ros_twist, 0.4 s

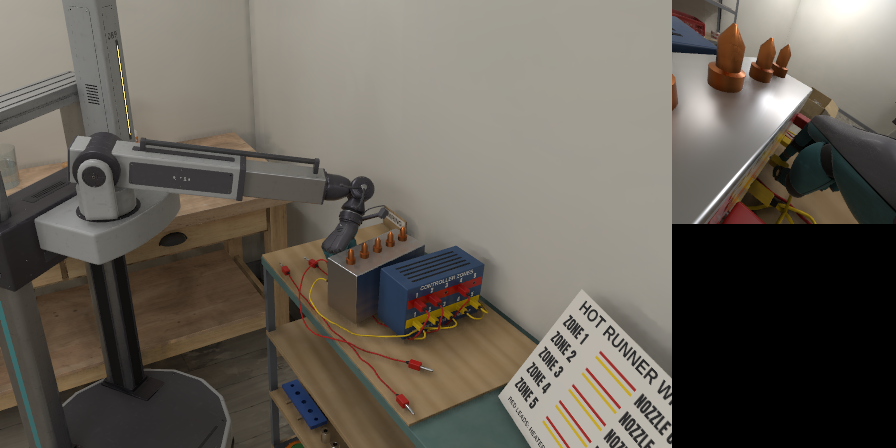R 642 197 914, 21 -16 -96, -31 -95 9, 0, tips 15 42 122, 16 63 122, 7 32 70, -8 29 64, -17 31 57. Base. Camera 1207 -1182 1884, -35 80 -48, 92 40 1

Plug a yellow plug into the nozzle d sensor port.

twist: {linear: {x: 0.000, y: -0.004, z: 0.002}, angular: {x: 0.00, y: 0.00, z: 0.00}}
gripper: {position: 0.000}
thumb: {thumb_x: 0.003, thumb_y: 0.000, thumb_z: 0.001}
index: {index_x: 0.000, index_y: 0.000, index_z: 0.000}
middle: {middle_x: 0.000, middle_y: 0.000, middle_z: 0.000}
ring: {ring_x: 0.000, ring_y: 0.000, ring_z: 0.000}
little: {little_x: 0.000, little_y: 0.000, little_z: 0.000}
cmd_vel: {linear: {x: 0.000, y: 0.000}, angular: {z: 0.000}}
